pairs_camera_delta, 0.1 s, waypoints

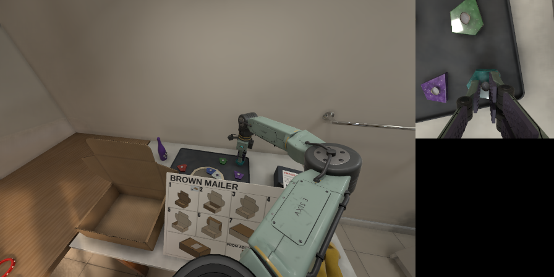R 185 113 782, 0 79 61, 45 -54 71, 12. Base. Camera 1360, 0 -79 -61

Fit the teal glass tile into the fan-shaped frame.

position x=-39 y=-4 z=-27 rotation rx=-0.1 ry=+15.0 rz=+11.6 grip=-2 | base forward=-1 left=+0 turn_left=+0.0
